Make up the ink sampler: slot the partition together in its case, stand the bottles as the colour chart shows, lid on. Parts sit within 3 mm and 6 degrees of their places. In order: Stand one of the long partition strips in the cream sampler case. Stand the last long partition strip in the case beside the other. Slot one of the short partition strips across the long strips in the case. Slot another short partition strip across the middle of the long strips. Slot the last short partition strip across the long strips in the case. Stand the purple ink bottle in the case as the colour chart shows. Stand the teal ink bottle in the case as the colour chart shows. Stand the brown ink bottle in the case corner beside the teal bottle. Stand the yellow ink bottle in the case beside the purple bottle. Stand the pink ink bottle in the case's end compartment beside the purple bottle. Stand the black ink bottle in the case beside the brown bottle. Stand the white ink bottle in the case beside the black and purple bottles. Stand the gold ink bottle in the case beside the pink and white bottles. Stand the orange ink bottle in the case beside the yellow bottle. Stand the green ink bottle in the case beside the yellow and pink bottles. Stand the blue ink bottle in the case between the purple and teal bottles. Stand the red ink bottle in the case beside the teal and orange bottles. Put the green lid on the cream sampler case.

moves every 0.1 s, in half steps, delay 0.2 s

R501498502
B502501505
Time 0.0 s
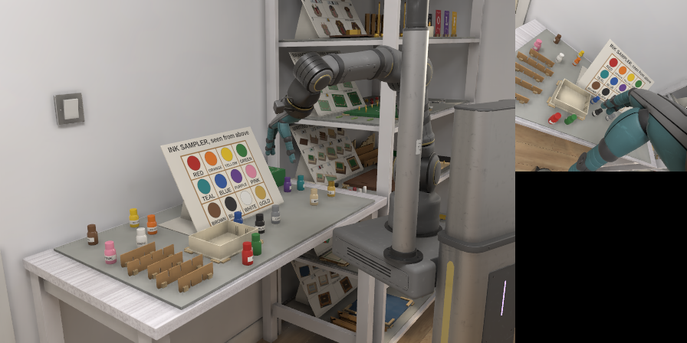C515 R511564522500600500451500587081t513490603i518589604m503590605e589521548

B506505518
B512509534
B518513549
B522516560
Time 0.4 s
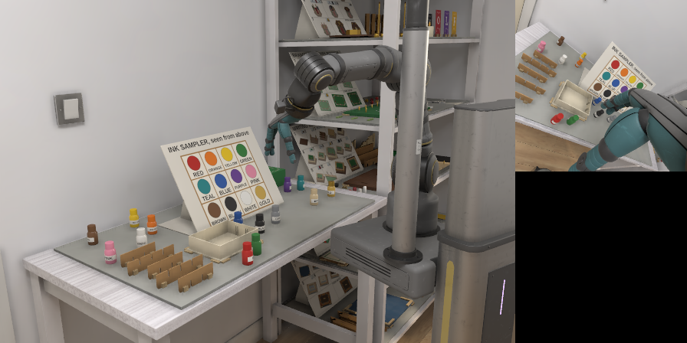C515 R510564519500600500448500585081t513490603i518589604m503590605e588521548

R499500504 B523518566
B523518566
B522517562
B519514554
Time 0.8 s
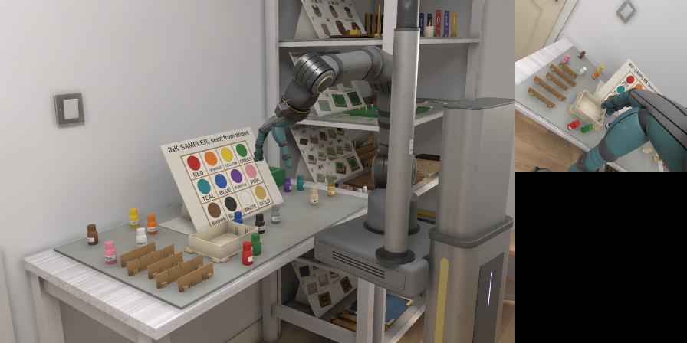C515 R506564506500600500433500574081t513490603i518589604m503590605e578521548

B515511541
B509506524
hold
hold
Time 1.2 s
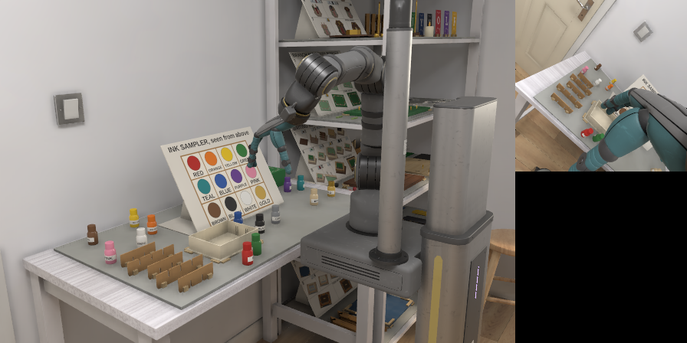C515 R504564495500600500423500564081t513490603i518589604m503590605e569521547

hold
hold
hold
hold
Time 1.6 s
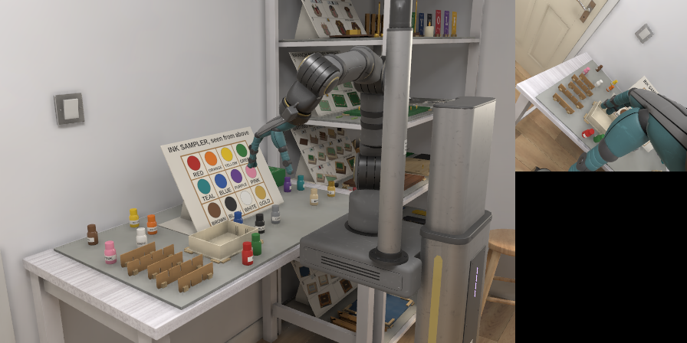C515 R504564495500600500423500564081t513490603i518589604m503590605e568521547

R501484504t500501501i500499501m500498500
R496476507t500507501i500493501m500493500
R477486519t500511501i500488501m500488500
R452508535t500515501i500490500m500488500
R431538552t500512500i500494499m500488500
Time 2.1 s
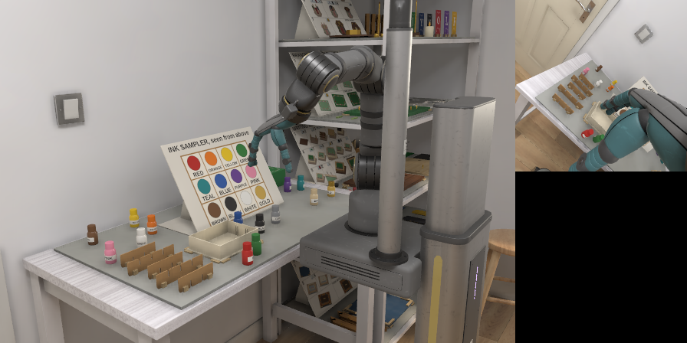C515 R504562495500600500423500563081t513492604i518586605m503587605e568521547

R418562562t500512500i500493499m500488500
R411576566t500512500i500490500m500488500
R408580567t500513500i500489500m500488500
R408582569t500511500i500488500m500488500
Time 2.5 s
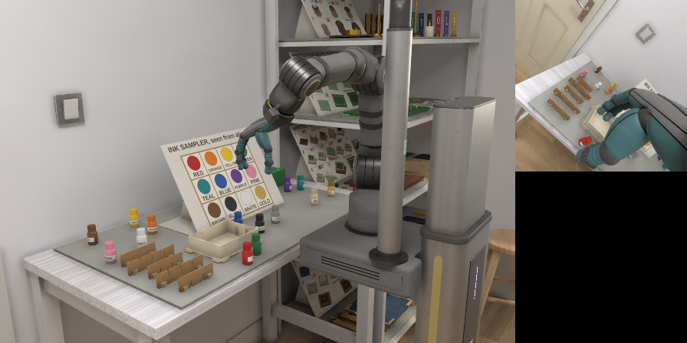C515 R495566501500600500423500564053t513507605i518574606m503572605e566521548

R408582569t500508500i500489500m500495500
R408582569t500503500i500494500m500495500
R408584569m500498500
R408584569t500506498i500495498m500495499
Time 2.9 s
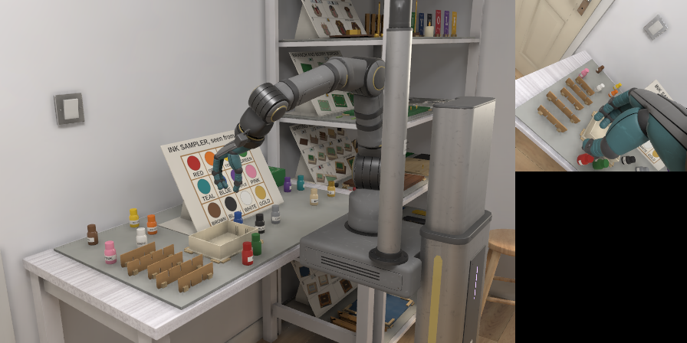C515 R480580512501600500423500564026t513521605i518560606m503558605e562522546

R408584569t500502499i500497499m500499499
R408582569i500499500m500500499e440536468
R408582569t500498501m500501501
R406582567m500501501
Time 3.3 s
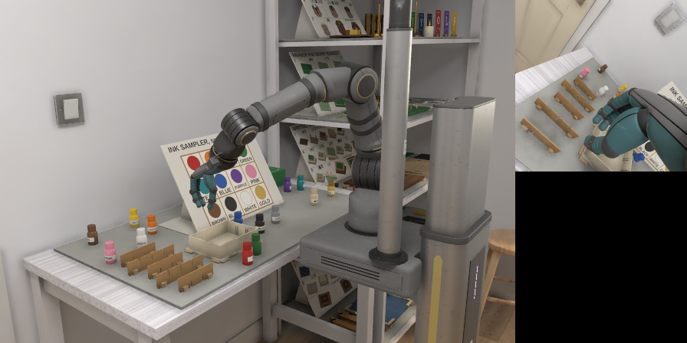C515 R465594522501600501423500564017t513525604i518554604m503555605e554526542

R406584569
R406584567
R408584567
R411580564
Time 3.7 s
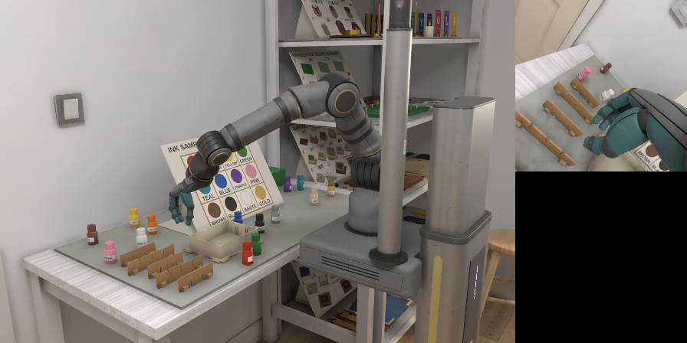C515 R450607533501600500423500564020t513523605i518555605m503556605e543533538

R421574558
R439562544
R461550529
hold
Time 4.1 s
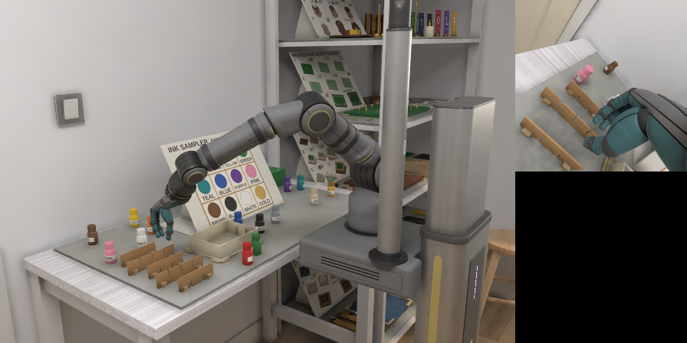C515 R435620543501600501423500564020t513523605i518555605m503556605e529544538

R492516506
R497504503
hold
hold
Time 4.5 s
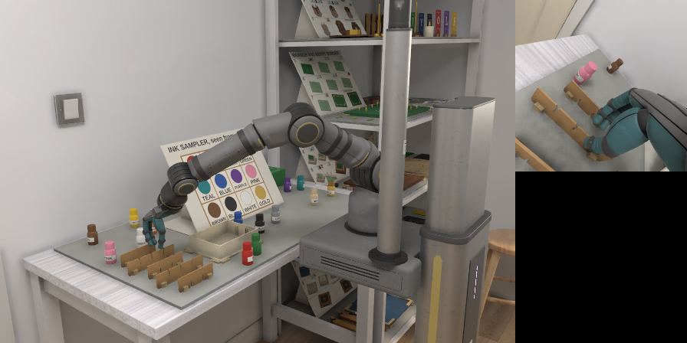C515 R430626546500600500423500564020t513523605i518555605m503556605e525550540

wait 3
R501498502
hold
hold
R502510500500498500500
R502524499
R502534499
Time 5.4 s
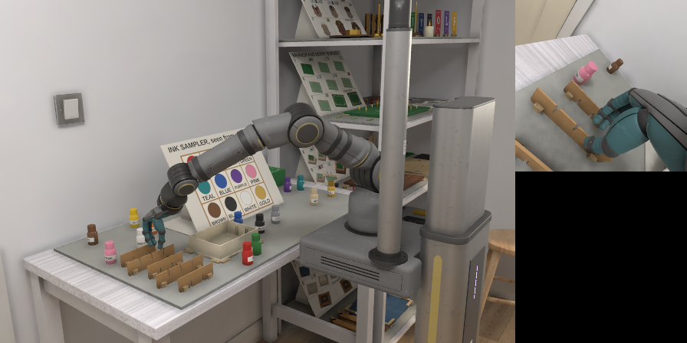C515 R430627546500600500423500564020t513523605i518555605m503556605e525550540

R502536500
R501526502
R501514502
hold
